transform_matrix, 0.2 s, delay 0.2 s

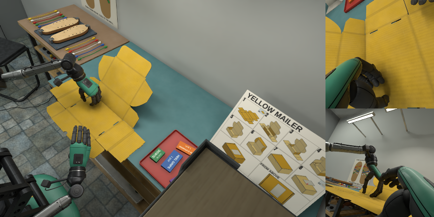R 379 -91 28, 42 82 -38, 43 19 88, 83, tips 15 -2 124, 21 96 125, 4 96 125, -13 97 122, -27 95 107. L 531 60 19, -8 19 -98, -42 89 20, 24, tips 15 -26 124, 21 -64 124, 4 -66 124, -12 -68 122, -27 -70 109. Base. Camera 254 -634 826, 50 40 -76, 71 -70 10
right matrix: -0.797 0.430 0.424 0.379 0.538 0.185 0.822 -0.091 0.275 0.884 -0.379 0.028; gripper: 0.083; thumb: 0.015 -0.002 0.124; index: 0.021 0.096 0.125; middle: 0.004 0.096 0.125; ring: -0.013 0.097 0.122; little: -0.027 0.095 0.107
left matrix: -0.906 -0.416 -0.078 0.531 -0.424 0.887 0.186 0.060 -0.008 0.201 -0.980 0.019; gripper: 0.024; thumb: 0.015 -0.026 0.124; index: 0.021 -0.064 0.124; middle: 0.004 -0.066 0.124; ring: -0.012 -0.068 0.122; little: -0.027 -0.070 0.109
base: 0.000 0.000 0.000

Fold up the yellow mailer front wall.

right matrix: -0.847 0.455 0.274 0.396 0.451 0.343 0.824 -0.081 0.281 0.822 -0.496 0.058; gripper: 0.084; middle: 0.004 0.097 0.126; little: -0.028 0.096 0.106
left matrix: -0.909 -0.406 -0.092 0.528 -0.417 0.888 0.194 0.064 0.002 0.215 -0.977 0.008; gripper: 0.027; index: 0.021 -0.069 0.126; middle: 0.004 -0.068 0.125
